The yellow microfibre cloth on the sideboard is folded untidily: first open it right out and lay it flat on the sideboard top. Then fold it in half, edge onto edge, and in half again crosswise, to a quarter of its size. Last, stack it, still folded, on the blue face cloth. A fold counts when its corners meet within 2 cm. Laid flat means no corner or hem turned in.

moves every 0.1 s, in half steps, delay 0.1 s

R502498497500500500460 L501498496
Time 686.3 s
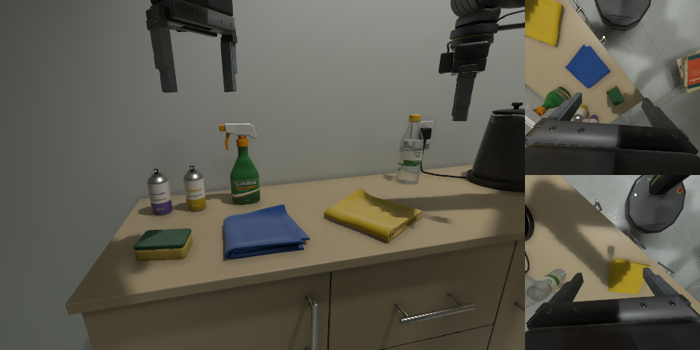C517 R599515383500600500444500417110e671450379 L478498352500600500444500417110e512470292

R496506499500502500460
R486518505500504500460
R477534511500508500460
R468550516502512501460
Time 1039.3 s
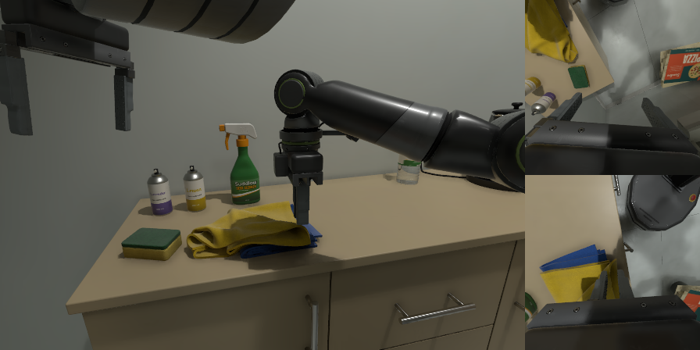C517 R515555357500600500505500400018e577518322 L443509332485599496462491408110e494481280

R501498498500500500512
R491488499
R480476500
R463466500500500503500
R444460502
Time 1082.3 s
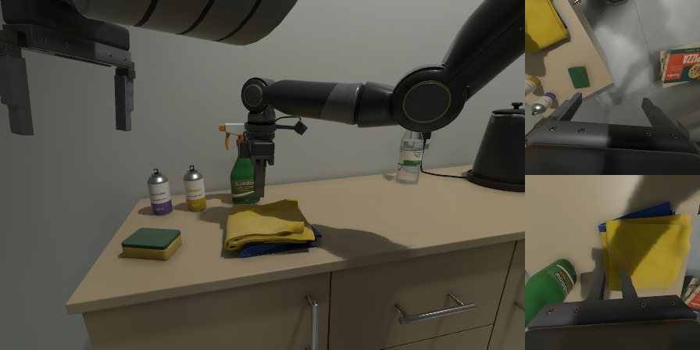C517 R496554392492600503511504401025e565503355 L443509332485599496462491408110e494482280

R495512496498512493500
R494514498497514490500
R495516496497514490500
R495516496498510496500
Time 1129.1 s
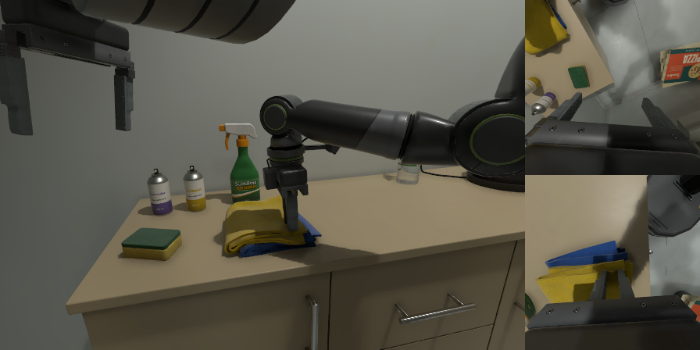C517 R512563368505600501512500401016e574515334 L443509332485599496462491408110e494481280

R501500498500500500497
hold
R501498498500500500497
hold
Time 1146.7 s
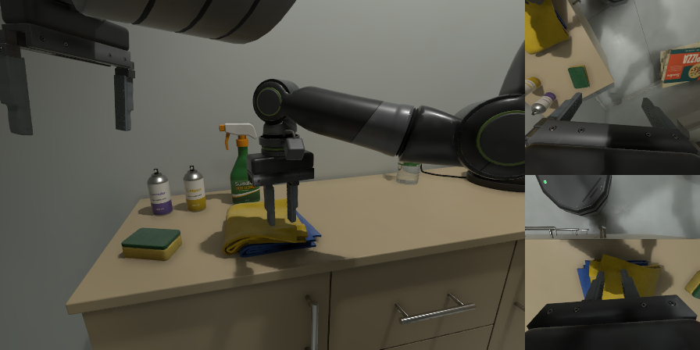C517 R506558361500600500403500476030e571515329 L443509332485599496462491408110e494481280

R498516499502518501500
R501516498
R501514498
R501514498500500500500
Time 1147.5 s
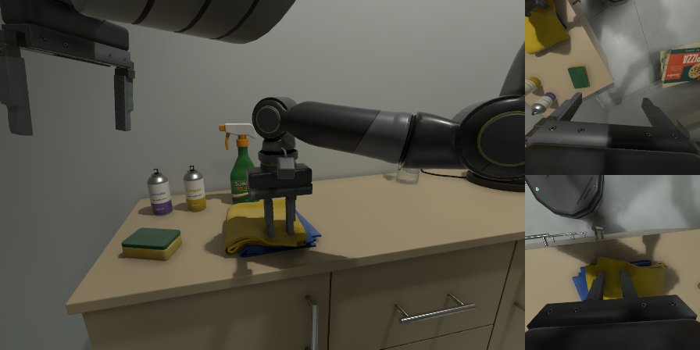C517 R506564361500600500401500484026e572515329 L443509332485599496462491408110e494481280

hold
R501500498500500500497
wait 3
R503498500500500500497
hold
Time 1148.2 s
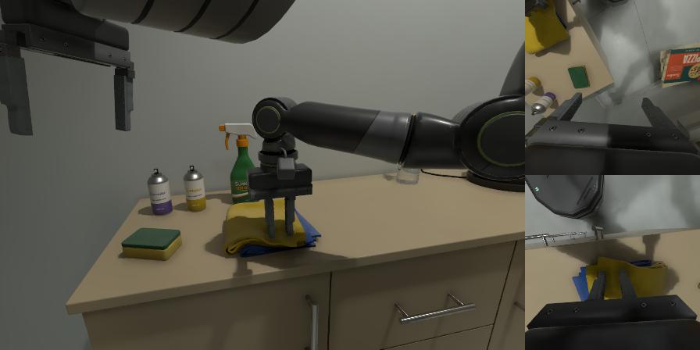C517 R506564361500600500401500484021e572515329 L443509332485599496462491408110e494481280

R501500498500500500497
hold
R501498498500500500497
hold
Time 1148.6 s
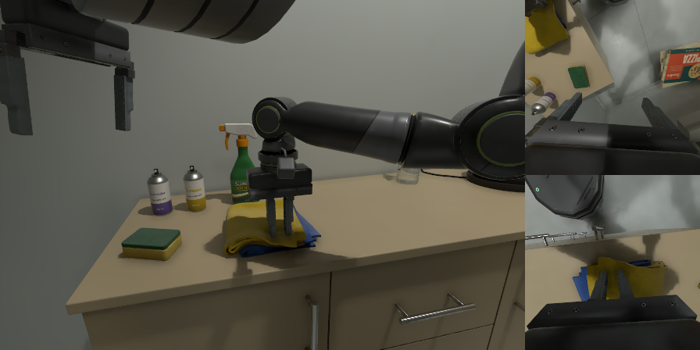C517 R506564361500600500401500484015e572515329 L443509332485599496462491408110e494481280

R501500498500500500497
hold
R501500498502500501497
hold
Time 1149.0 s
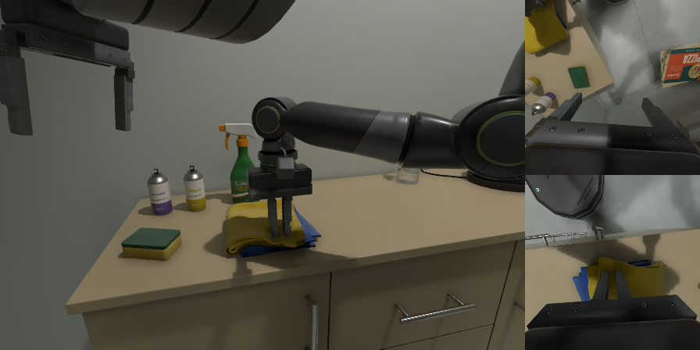C517 R506564361500600500401500485009e572515328 L443509332485599496462491408110e494481280

R503500500500500500497
hold
hold
R502498497
hold
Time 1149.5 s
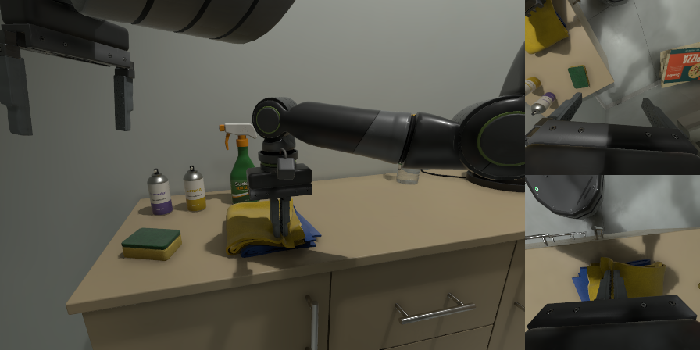C517 R506564361500600500401500485004e572515328 L443509332485599496462491408110e494481280

hold
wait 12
R503494500
R503486500500498500500
R503484502500496500500
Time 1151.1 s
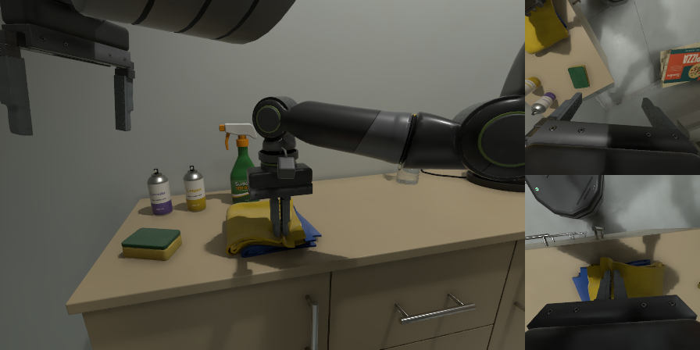C517 R506563361500600500401500484004e572515328 L443509332485599496462491408110e494481280

R503486502500496500500
R504490505500494500500
R505494506500490500497
R507498508500490500500
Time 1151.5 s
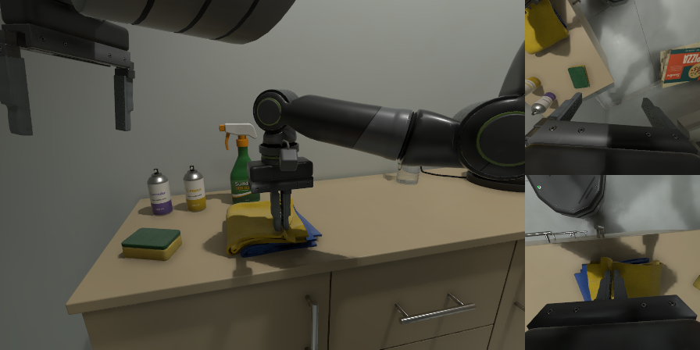C517 R507561362500600500402500480004e572515330 L443509332485599496462491408110e494481280

R505498506500490500500
R505498504500494500507
hold
R501498498500500500507
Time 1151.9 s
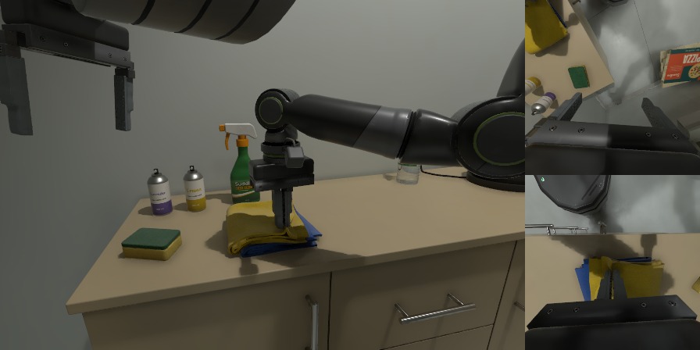C517 R507561364500600500403500475003e573515331 L443509332485599496462491408110e494481280

hold
R501498498500500500507
hold
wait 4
R501498498500500500528
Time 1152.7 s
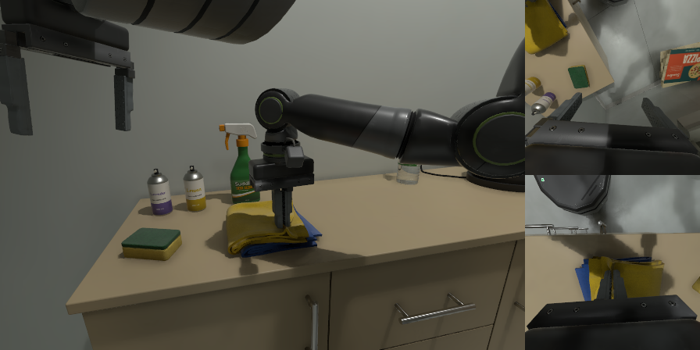C517 R507561364500600500403500475004e573515331 L443509332485599496462491408110e494481280

hold
hold
hold
hold
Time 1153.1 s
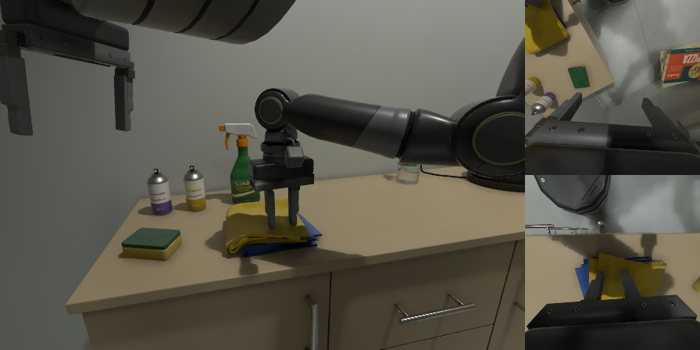C517 R507561364500600500403500475032e572515331 L443509332485599496462491408110e494481280

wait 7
R504492498500494500500
R506486499500490500500
R504480501500486500500
R504476501502484501500
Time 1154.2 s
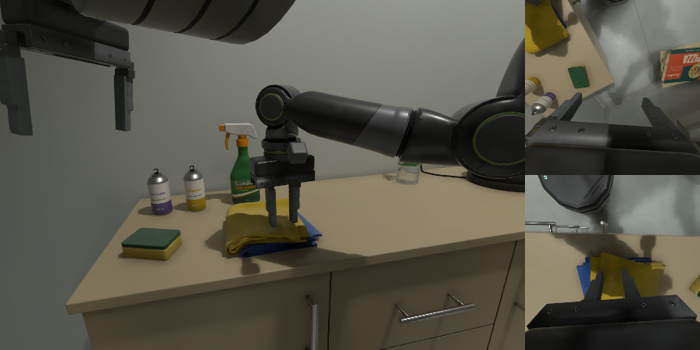C517 R508558364500600500405500468032e573515331 L443509332485599496462491408110e494481280

R504478501500488500500
R504484501500492500500
R503490500500494500500
hold
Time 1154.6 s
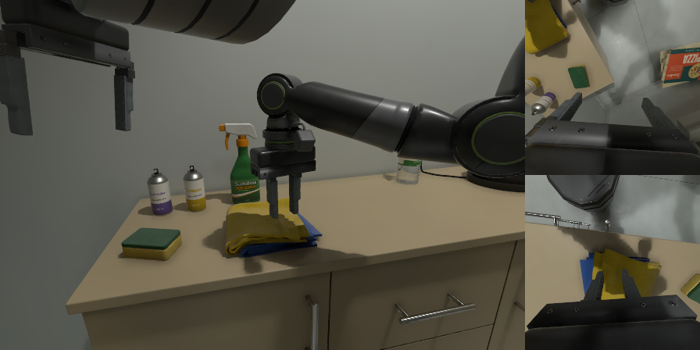C517 R508555364500600500408500461032e573515331 L443509332485599496462491408110e494481280

hold
hold
R500498500500456500495
R501498498500412500500
R501498498500396500500
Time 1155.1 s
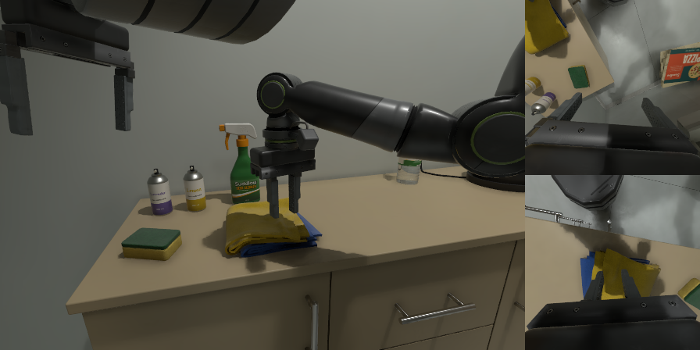C517 R508555364500600500420500441032e572515331 L443509332485599496462491408110e494481280

R501498498500396500500
R503498500500396500500
R503498500502402501500
R505498511501438506500
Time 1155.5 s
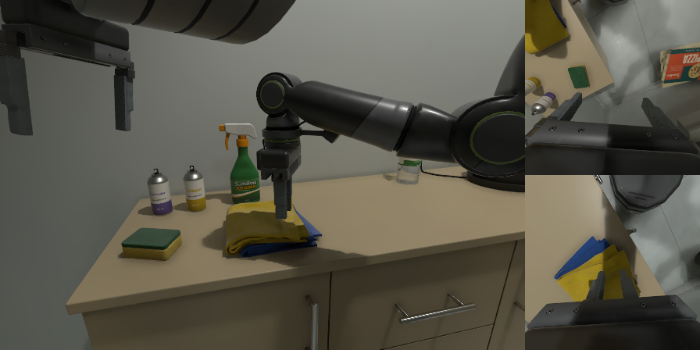C517 R508555365500600500486500401027e573515331 L443509332485599496462491408110e494481280

R505498524499474509500
R507496537498488513500
R510494547498492516500
R511494550499492519500
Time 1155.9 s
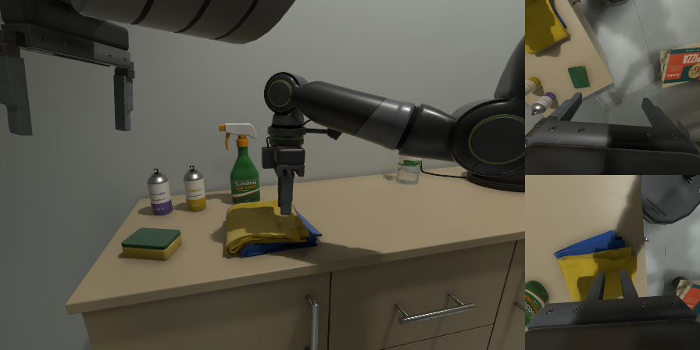C517 R509554371492600499508500400027e578516339 L443509332485599496462491408110e494481280

R509496549499490519500
R507496538498492513500
R507496525499496509500
R502496511501498506500
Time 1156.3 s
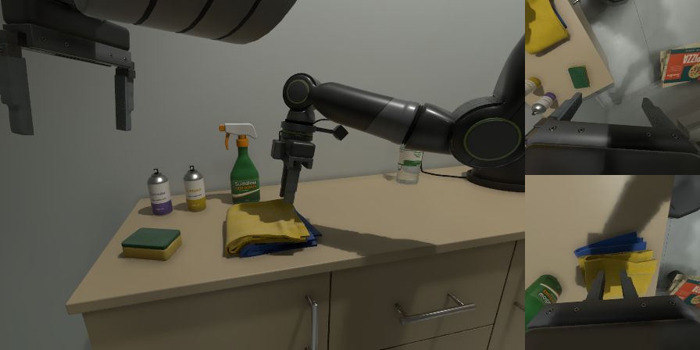C517 R511554381481598497515499401027e584516347 L443509332485599496462491408110e494481280

hold
hold
hold
hold
hold
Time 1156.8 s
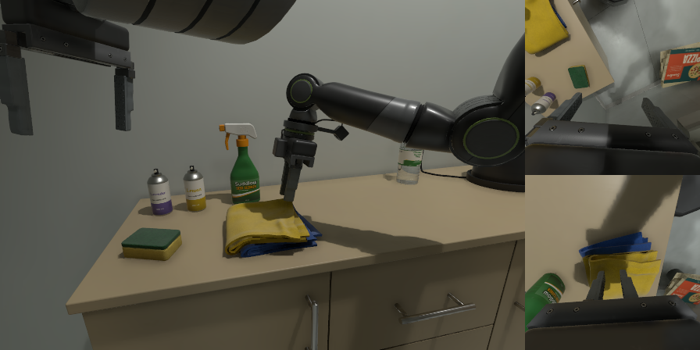C517 R511553382479598497515500401027e585516348 L443509332485599496462491408110e494481280

R501506498500500493500
R500516500502502484500
R498522499503504480500
R501526498505504476500
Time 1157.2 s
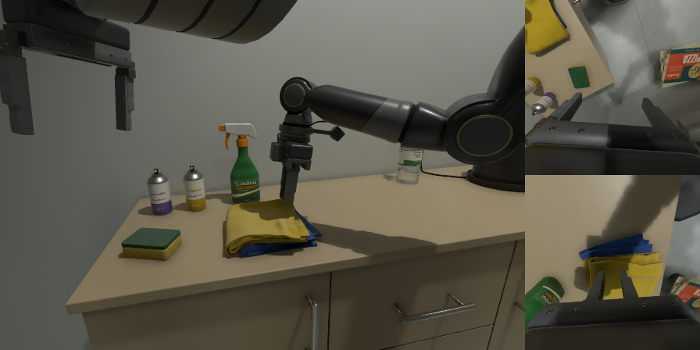C517 R511557382489599498513499401027e580514347 L443509332485599496462491408110e494481280

R501520498504502481500
R501514498502502487500
R501512498
R501512498
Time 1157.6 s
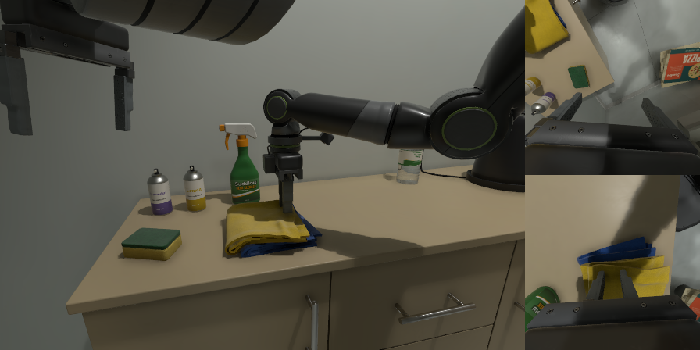C517 R511561382500600500512500401027e575512347 L443509332485599496462491408110e494482280

R501512498
R502512497
R501508498
hold
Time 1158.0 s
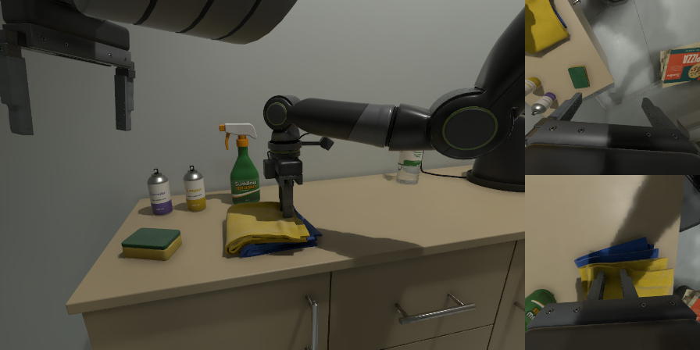C517 R511564382500600500512500401027e575512346 L443509332485599496462491408110e494482280

hold
R501502498500500500497
hold
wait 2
R501502498500500500497
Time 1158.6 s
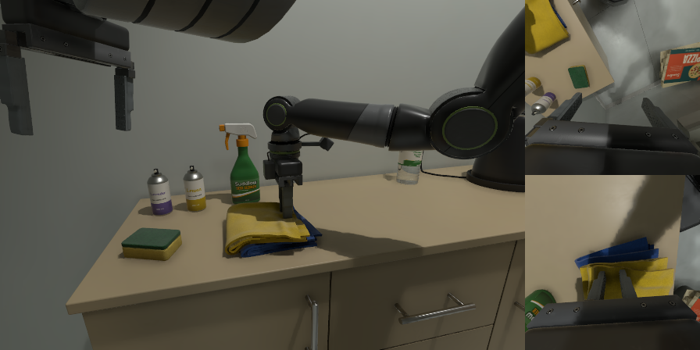C517 R511564383500600500512500401024e575512347 L443509332485599496462491408110e494481280

hold
R502498497502500501497
hold
R501500498500500500497
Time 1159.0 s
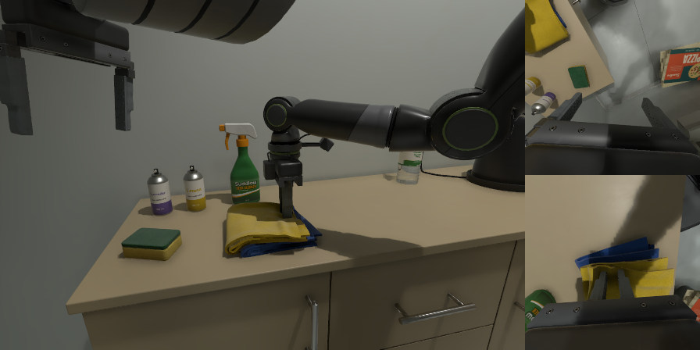C517 R511564382499600500512501401019e575513346 L443509332485599496462491408110e494481280

R501500498
R501498498500500500497
hold
R501500498500500500497
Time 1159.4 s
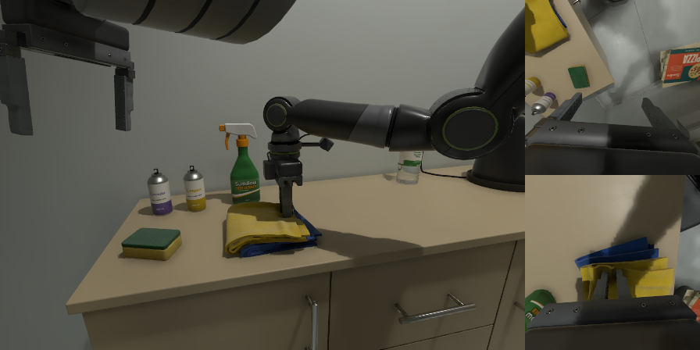C517 R511564382500600500512500401013e575512346 L443509332485599496462491408110e494481280

hold
R501500498500500500497
hold
R501498498500500500497
